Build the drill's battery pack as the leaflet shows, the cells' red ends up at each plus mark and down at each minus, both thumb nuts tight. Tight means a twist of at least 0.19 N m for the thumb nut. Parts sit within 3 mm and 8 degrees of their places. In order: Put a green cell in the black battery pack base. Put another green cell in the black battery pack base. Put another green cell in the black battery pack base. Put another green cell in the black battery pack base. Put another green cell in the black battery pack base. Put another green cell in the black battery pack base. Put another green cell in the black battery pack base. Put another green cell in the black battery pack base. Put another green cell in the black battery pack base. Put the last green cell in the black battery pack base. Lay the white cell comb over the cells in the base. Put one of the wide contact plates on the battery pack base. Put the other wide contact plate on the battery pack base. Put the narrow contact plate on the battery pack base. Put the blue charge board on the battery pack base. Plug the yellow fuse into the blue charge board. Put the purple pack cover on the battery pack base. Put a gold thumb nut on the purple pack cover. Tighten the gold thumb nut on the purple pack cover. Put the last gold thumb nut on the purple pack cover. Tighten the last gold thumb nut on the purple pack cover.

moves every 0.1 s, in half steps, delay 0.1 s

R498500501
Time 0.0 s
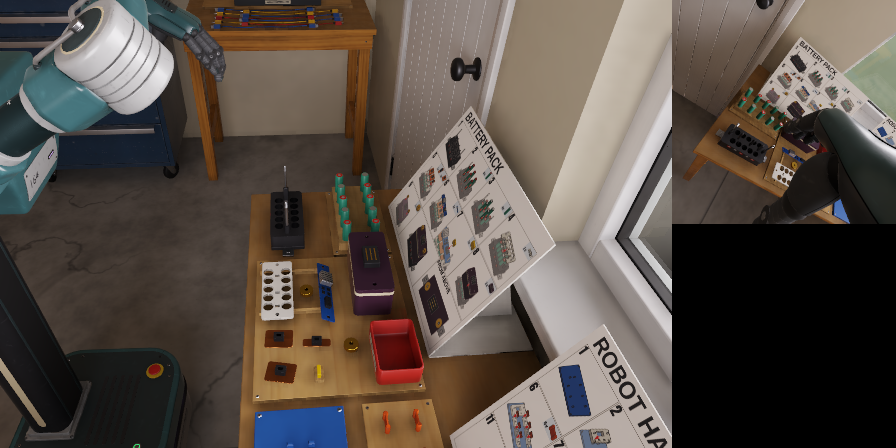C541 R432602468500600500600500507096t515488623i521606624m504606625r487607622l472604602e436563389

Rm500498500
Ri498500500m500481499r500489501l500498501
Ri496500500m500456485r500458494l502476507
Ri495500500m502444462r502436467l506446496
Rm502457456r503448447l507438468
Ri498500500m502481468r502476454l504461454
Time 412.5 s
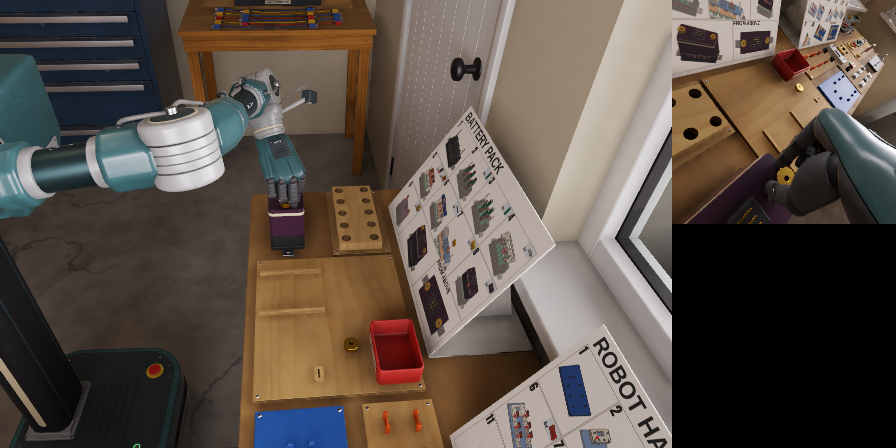C541 R479662452502600501548500412005t516527624i517551625m506544573r490540565l479539559e447596395

R496502499t500513497i502490495m500500497r500500497
R496502499t499512496i501493496m500500497r500500497l501500498
Rt499514495i502491495m500500497l500500498
R497504499t500517494i503488494m500500497r500500497l500500498
Rt500519493i503486492m500500497l500500498
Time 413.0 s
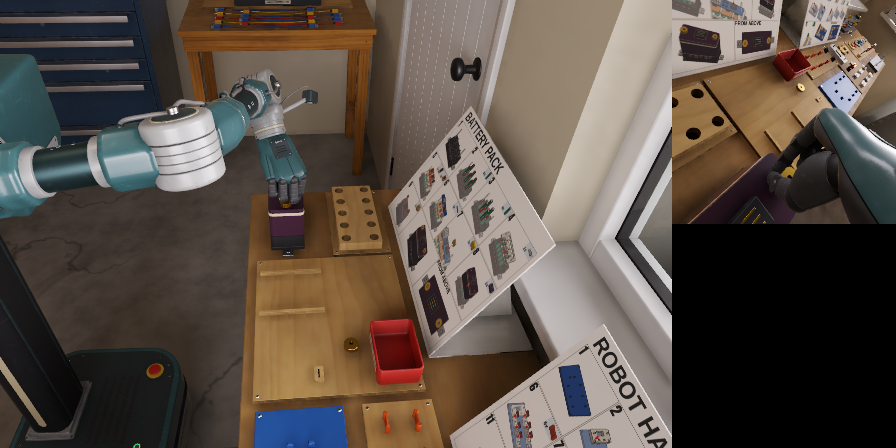C541 R479662452502600501548500412000t518533623i518544622m506544569r490540561l479540556e447597396

R497504499t500519492i503485491m500500497r500501497l500501498
Rt497497502i498509504m500500506r500500504l500500504
Rt498501501i499507503m500500508r500500507l500499506
R497504499t499512497i501497498m500500505r500500504l500499504
Rt500522492i503484491m500500498r500501498l500501498
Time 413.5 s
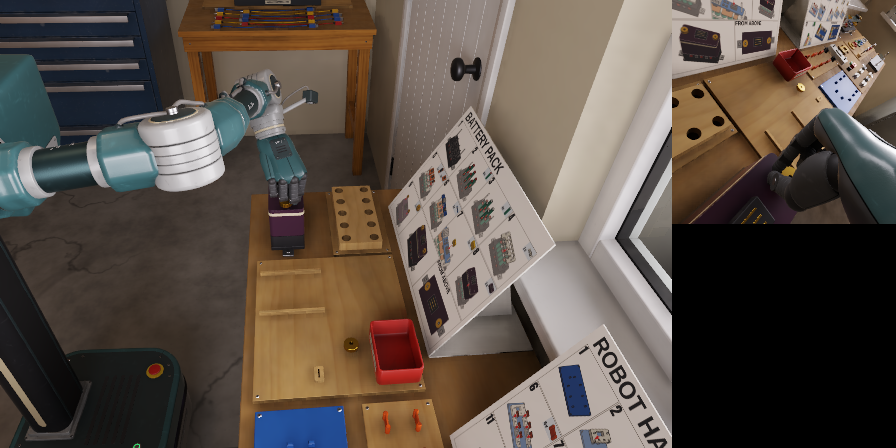C541 R479662452502600501548500412000t517534623i517548624m506544573r490540564l479539558e447597396

Rt501525490i504480489r500500497l501500497
R499504498m500500497r500500497l501501497
Rm500500497r500500497l501501498
Rt498499501i499507503m500500505r500500505l500500504
R497502499t498503501i499505503
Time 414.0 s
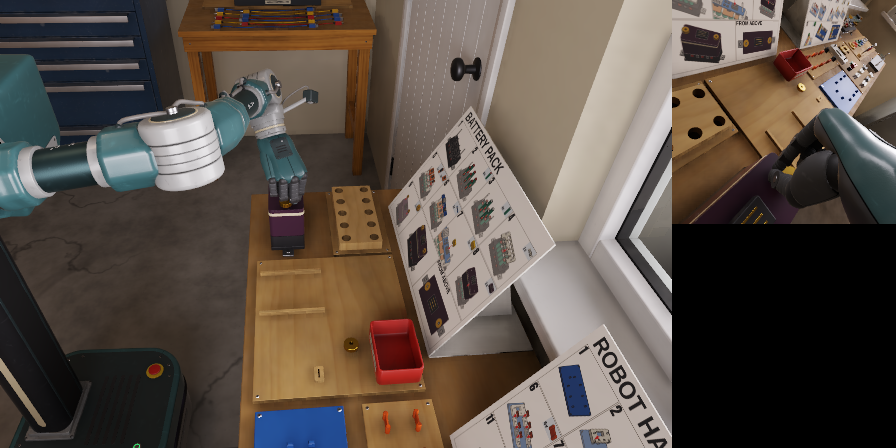C541 R479663453502600501548500412000t517537623i518546623m506544569r490541561l479540555e447597396

hold
R498504501t498505501
Rt498506500
Rt498505499i500497499
R497504499t500515495i503486495m500500498r500500498l500500499
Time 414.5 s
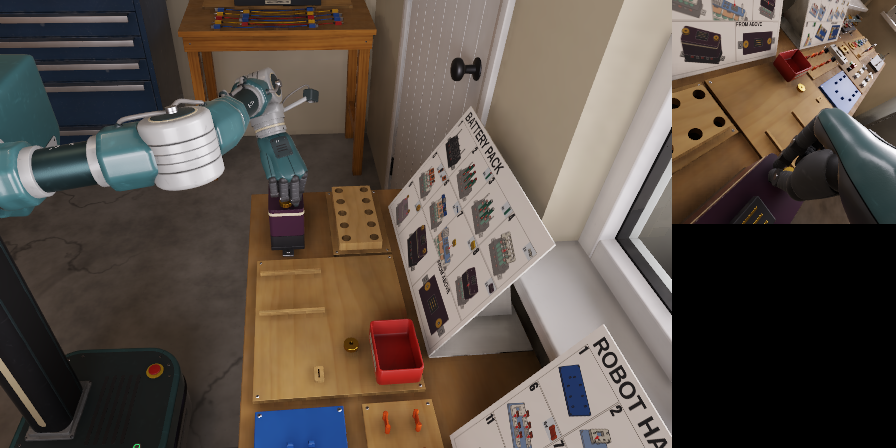C541 R479662453502600501548500412000t517538626i517552626m506544574r490540566l479539560e447597396

Rt501523490i504478490m500500497r500500497l500500497
Rt502529486i505472486m500500497
Rt499512496i499491497m500500497r500500497
R498498501500500500500t500513496i501491496m500500497r500500497l500500498
Rt499507498i500497499r500501498
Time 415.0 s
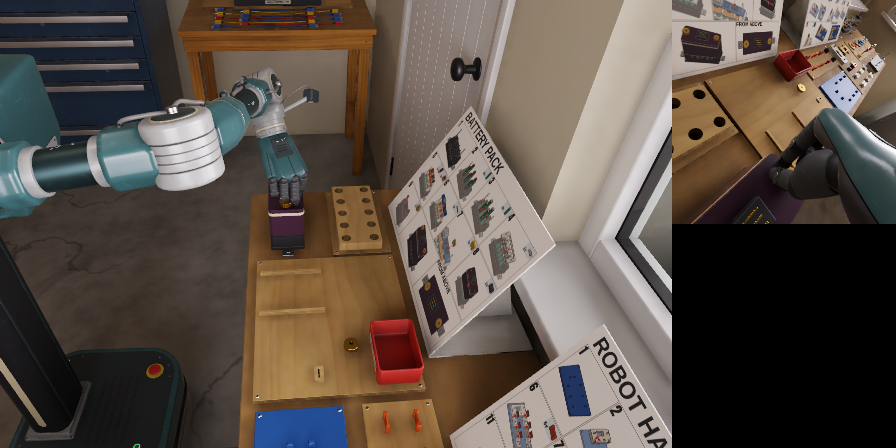C541 R479662453502600501548500412000t516539625i517549625m506544571r490540563l479539557e447597396

R496500501t499505499i500500501m500500501r500501500l501500500
Rt499503499i499502501m500500503r500500502l500500502
Rt501522491i503482492
R498500501t502530486i505472486m500500499r500500499l500501500
Rt501519492i503483492m500500499r500500499l501500500
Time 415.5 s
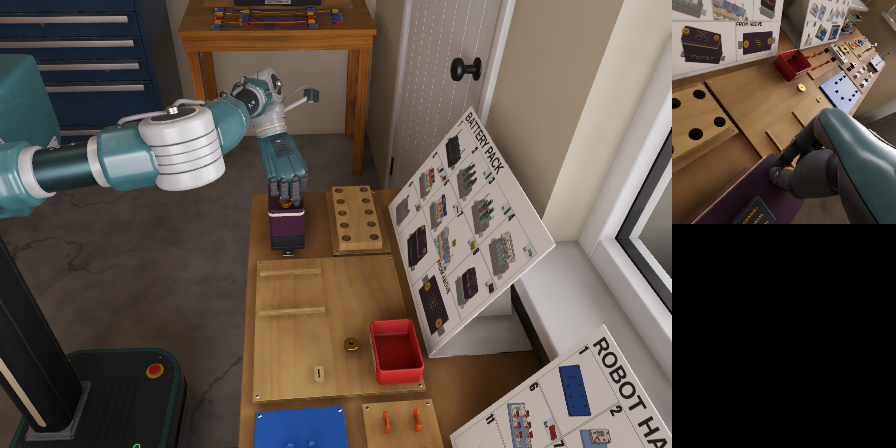C541 R479662453502600501548500412000t516540625i517551625m506544572r490541563l479540557e447597396

Rt500498498i499505499m500500501r500500502l500500501
Rt499483500i497520501m500500504r500500502l500499503
Rt499482500i498520500r500500502l500500502
Rt498482501r500500502l500500501
Ri499509500
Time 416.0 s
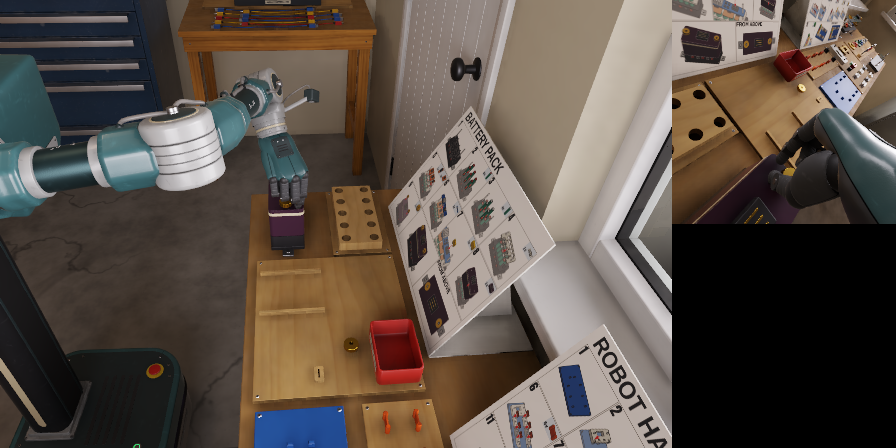C541 R479662453502600501548500412013t515527624i515567626m506544574r490541564l479539559e447597396

Rt500497500i500503500
R498498501i500501500
Rt500501500i500499500
hold
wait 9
R498494501
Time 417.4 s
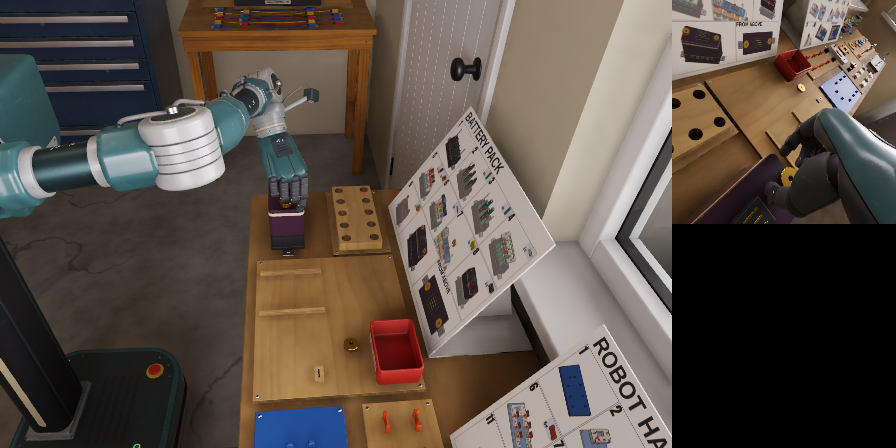C541 R479662453502600501548500412020t515523624i515571625m506544574r490541566l479539559e447597396

R498486501
R496476501e496476501
R494474500500496500500e492462503
R494480500500486500500
R496490499500476500500
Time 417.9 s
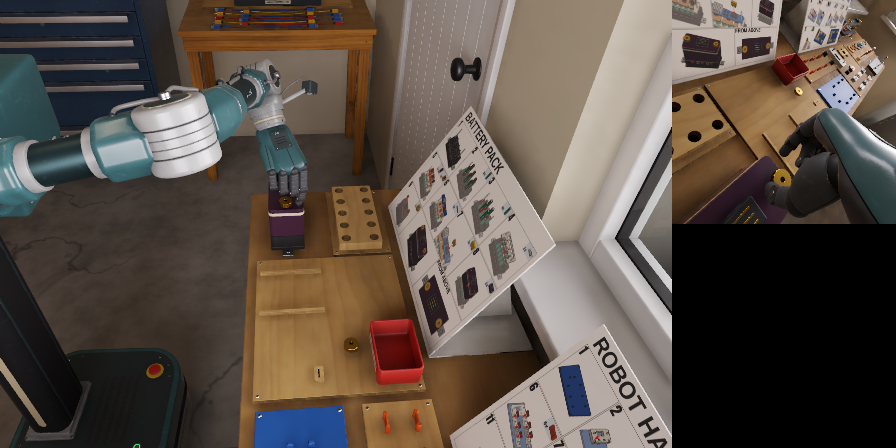C541 R479657453501600501552500415020t515523624i515571625m506544574r490541566l479539559e446591396

R496496499500470500500
R496498499500470500500
R496498501500470500500
R496498501500470500500e500488481
R496498499497470499500
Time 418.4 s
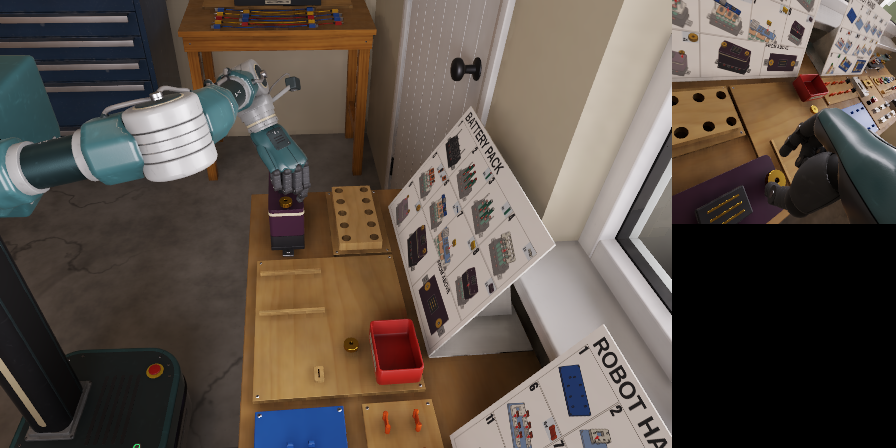C541 R478657453501600502572501430020t515523624i515571625m506544574r490541566l479539559e446589391

R496496499497470499500e501502474
R494498500500470500500
R496498499500470500500
R494498500500470500500
R494498500500470500500
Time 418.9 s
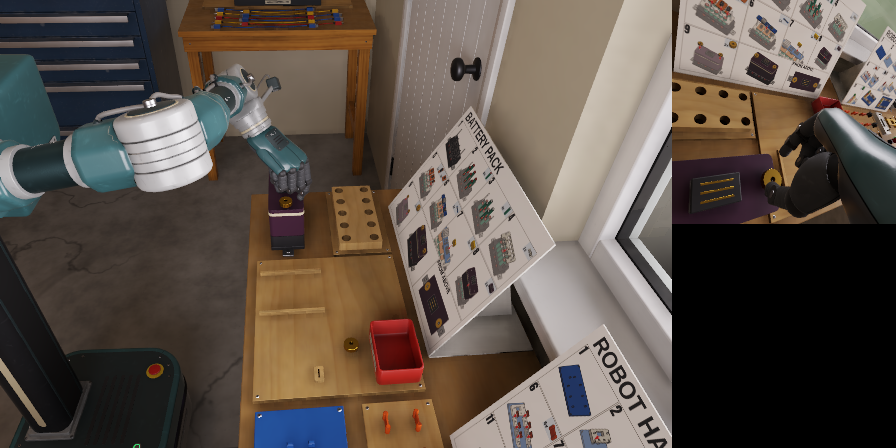C541 R477656452501600501590500456020t515523624i515571625m506544574r490541566l479539559e446588382

R494498502500470500500
R496498501500470500500
R494500500500470500500
R494498500500470500500
R496498499500470500500
